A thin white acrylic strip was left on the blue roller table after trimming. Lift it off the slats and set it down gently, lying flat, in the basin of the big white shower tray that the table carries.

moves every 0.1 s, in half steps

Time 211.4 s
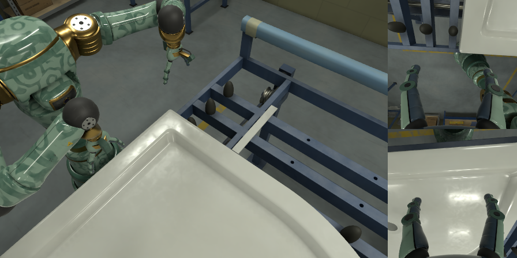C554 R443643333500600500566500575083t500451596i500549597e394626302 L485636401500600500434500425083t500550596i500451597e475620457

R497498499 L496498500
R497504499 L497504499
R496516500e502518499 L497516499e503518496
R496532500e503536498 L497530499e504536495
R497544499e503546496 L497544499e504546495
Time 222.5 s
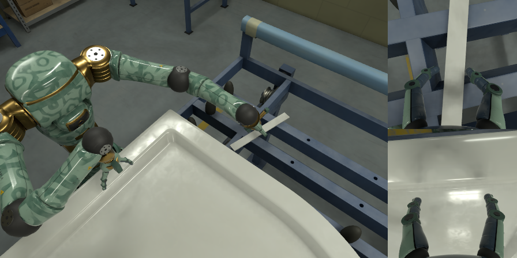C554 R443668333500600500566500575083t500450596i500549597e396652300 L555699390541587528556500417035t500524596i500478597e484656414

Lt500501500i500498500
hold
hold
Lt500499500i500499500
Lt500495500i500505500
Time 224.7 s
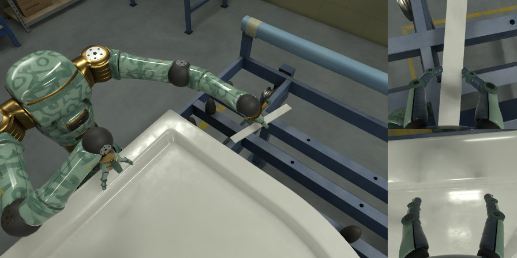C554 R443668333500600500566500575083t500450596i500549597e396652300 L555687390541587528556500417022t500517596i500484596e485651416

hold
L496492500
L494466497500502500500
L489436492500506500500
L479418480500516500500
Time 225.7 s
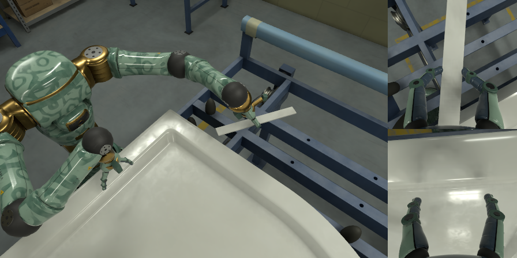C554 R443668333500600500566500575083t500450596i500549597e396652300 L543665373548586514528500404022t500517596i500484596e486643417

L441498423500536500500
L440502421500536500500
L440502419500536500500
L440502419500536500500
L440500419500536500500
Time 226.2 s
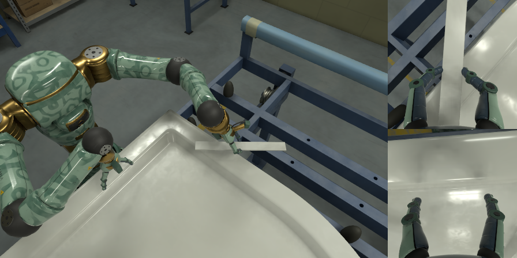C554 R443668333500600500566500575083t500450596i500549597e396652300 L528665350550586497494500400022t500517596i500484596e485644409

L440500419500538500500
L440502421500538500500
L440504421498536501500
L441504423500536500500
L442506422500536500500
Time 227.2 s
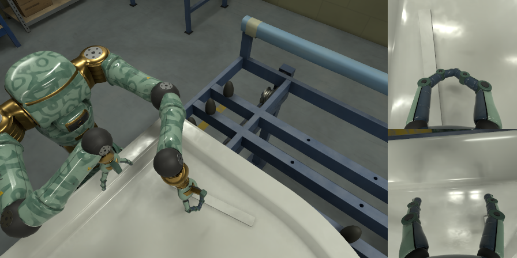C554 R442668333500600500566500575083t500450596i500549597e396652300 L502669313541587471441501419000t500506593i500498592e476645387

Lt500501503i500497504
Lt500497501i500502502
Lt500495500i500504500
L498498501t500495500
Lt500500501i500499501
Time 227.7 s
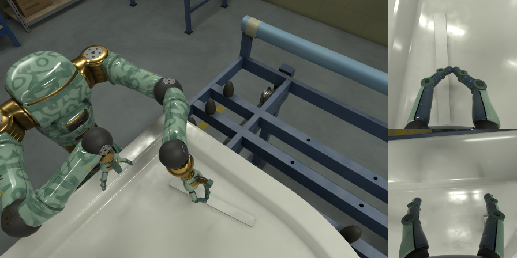C554 R443668333500600500566500575083t500450596i500549597e396652300 L503668315541587472443500418000t500505597i500496597e477644389

Lt500514504i500485504
Lt500528504i500469503
Lt500539499i500461499
Lt500531496i500467496
Lt500519495
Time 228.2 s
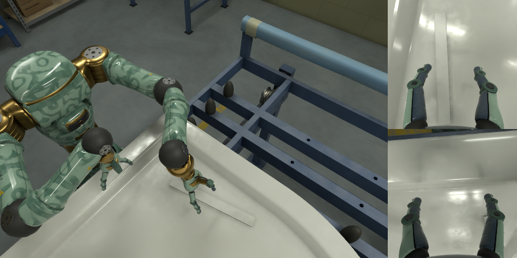C554 R443668333500600500566500575083t500450596i500549597e396652300 L503668315541587472443500418071t500542599i500460600e477644389

Lt500508497
hold
Lt500500499i500501499
L498508505502498503500t500491498i500511496
L501520511505496509500t500487495
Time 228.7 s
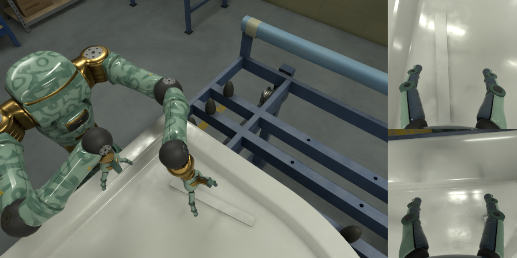C554 R443668333500600500566500575083t500450596i500549597e396652300 L503668315541587472444500417083t500549596i500453597e477645389

L506534515509494516500t500487493i500511492
L508544518512490521500t500491492i500512490
L505546518513490523500t500489492i500511491
L502542515514492520500t500496500i500503501
L500536512510494513500t500502501i500497501
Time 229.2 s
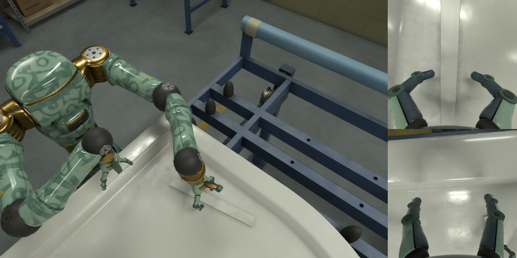C554 R443668333500600500566500575083t500450596i500549597e396652300 L505680319526595485450500413045t500528587i500473587e476648386

L499530507504496507500t500497498i500502498
L500520504t500490494i500509496
Lt500497497i500499499
L497500504500500500500t500499499i500498500
Lt500502500i500499499
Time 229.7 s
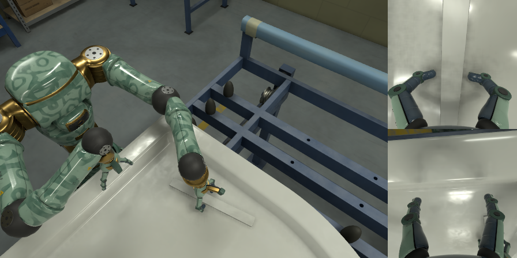C554 R443668333500600500566500575083t500450596i500549597e396652300 L505685320523597487452500412041t500525585i500473586e475650386

hold
hold
hold
L499496503
hold
L499498503
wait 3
L497502502
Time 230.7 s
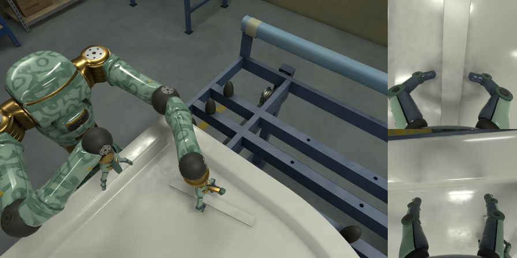C554 R443668333500600500566500575083t500450596i500549597e396652300 L506685320523597487452500412040t500525584i500475585e475650385

L497506502
L497508502
L498508501
L497496502i500500501
hold
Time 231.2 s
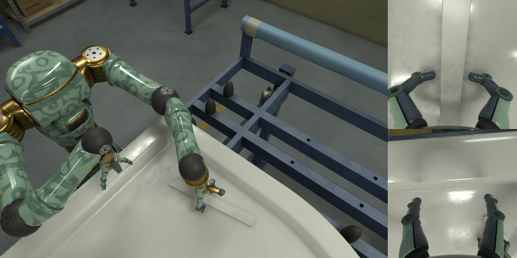C554 R442668333500600500566500575083t500450596i500549597e396652300 L505686320523597488452500412040t500525584i500475584e475650385

L499498503
hold
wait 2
Lt500495500i500505500
hold
hold
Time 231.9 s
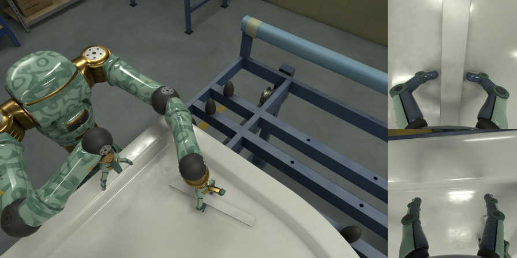C554 R443668333500600500566500575083t500450596i500549597e396652300 L506686320523597487452500412032t500521584i500479584e475650385

Lt500498500i500505500
Li500505500
Lt500503500i500505500
Lt500504500i500505500
Li500505500
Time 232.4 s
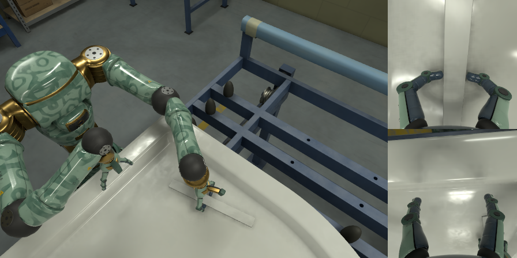C554 R443668333500600500566500575083t500450596i500549597e396652300 L506686320523597487452500412027t500523584i500485585e475650385

Li500505500
L498500501i500505500
Lt500497500i500501500
Lt500493499i500503498
L497502504t500490498i500506496
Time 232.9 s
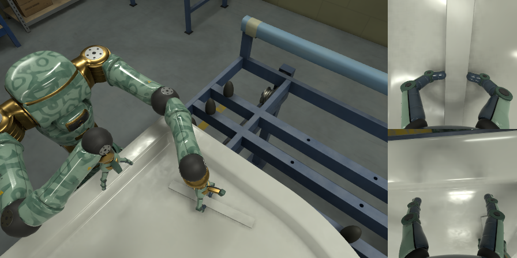C554 R443668333500600500566500575083t500450596i500549597e396652300 L506686320523597487452500412024t500522584i500487584e475650385

Lt500490497i500509495
Lt500492498i500510495
hold
hold
L499500503
hold
hold
L497500504
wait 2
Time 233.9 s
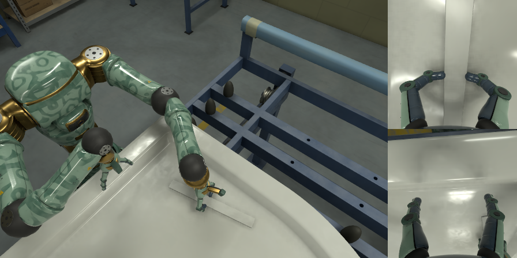C554 R443668333500600500566500575083t500450596i500549597e396652300 L506686320523597487452500412024t500521584i500487584e475650385

L497494504
L497488504
L497484504
L497480502
L498476501
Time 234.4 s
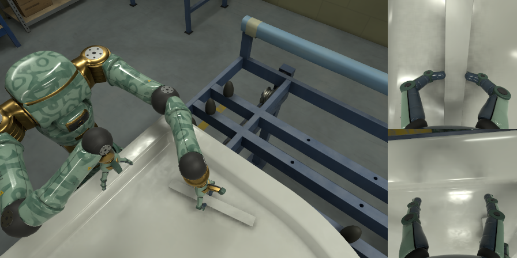C554 R443668333500600500566500575083t500450596i500549597e396652300 L506683320523597487452500412023t500521585i500487585e475649385

L499474503
L497482504
hold
hold
L483498486500508500500
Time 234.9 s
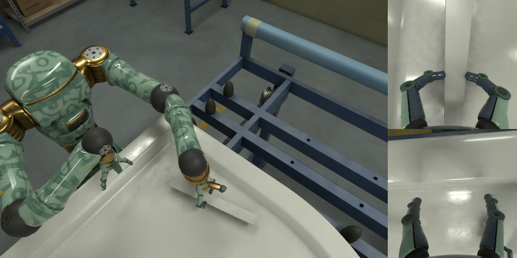C554 R443668333500600500566500575083t500450596i500549597e396652300 L506680320523597487452500412023t500521585i500487585e475647385

L469498469500518500500
L459500459500524500500
L458504457500528500500
L468514468500524500500
L478522481500516500500
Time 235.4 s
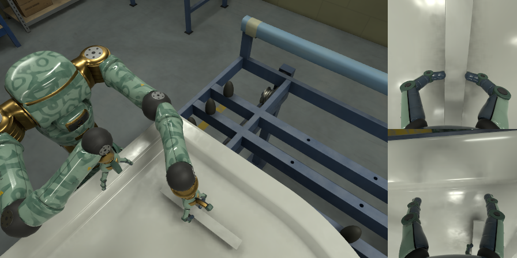C554 R442668333500600500566500575083t500450596i500549597e396652300 L497682309520597483435500424023t500521585i500487585e469646377

L487522493
L494518501
L496512505
L497506506t500493496i500508496
Li500509496
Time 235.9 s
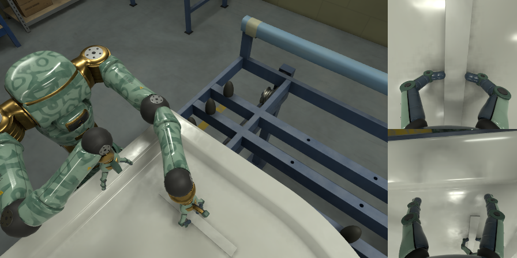C554 R442668333500600500566500575083t500450596i500549597e396652300 L496686308519597483433500426023t500521584i500486585e468649376

L498504505t500493497i500510495
Li500511495
hold
Lt500495499i500508497
Lt500498500i500503499
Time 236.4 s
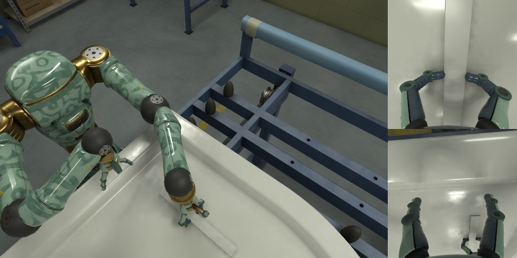C554 R442668333500600500566500575083t500450596i500549597e396652300 L496686308519597483433500426024t500521583i500486585e468649376

L498500505t500501500i500499500
L498490508t500504500i500497500
L496474509t500501500i500499500
L492448509t500504500i500493500
L490424510t500503501i500493500
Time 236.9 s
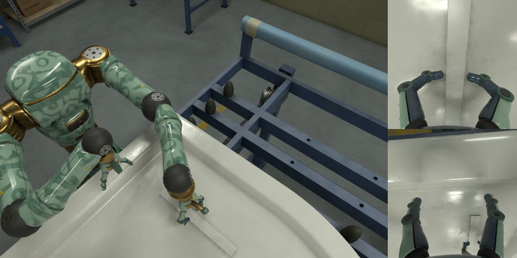C554 R443668333500600500566500575083t500450596i500549597e396652300 L495681309519597483433500426029t500523583i500484585e469646377

L486412512t500510505i500482505
L486410515t500505505i500489506
L489424513t500508505i500487505
L493446508t500513508i500482507
L496472505t500518508i500482506
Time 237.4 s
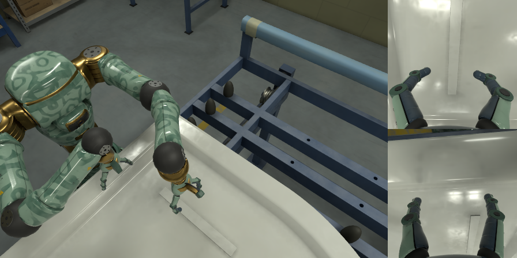C554 R442668333500600500566500575083t500450596i500549597e396652300 L493660311519597483433500426062t500536591i500463593e469636378

Lt500513506
Lt500506501
L497498502t500502500
hold
L497498504
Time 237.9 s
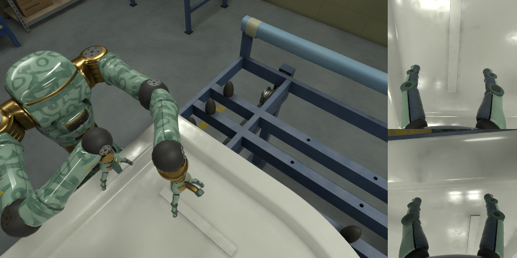C554 R443668333500600500566500575083t500450596i500549597e396652300 L493659311519597483433500426083t500549596i500450597e469635378

hold
hold
hold
hold
hold
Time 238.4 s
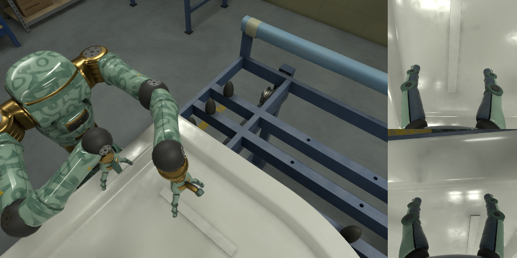C554 R443668333500600500566500575083t500450596i500549597e396652300 L493659311519597483433500426083t500550596i500450597e469635378

hold
hold
hold
hold
hold
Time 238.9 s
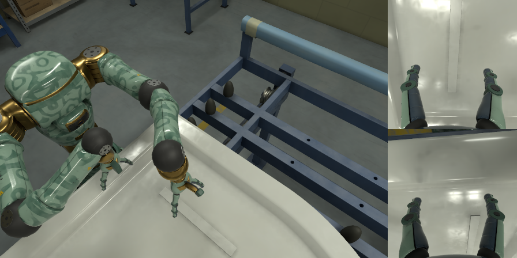C554 R443668333500600500566500575083t500450596i500549597e396652300 L493659311519597483433500426083t500550596i500450597e469635378

done
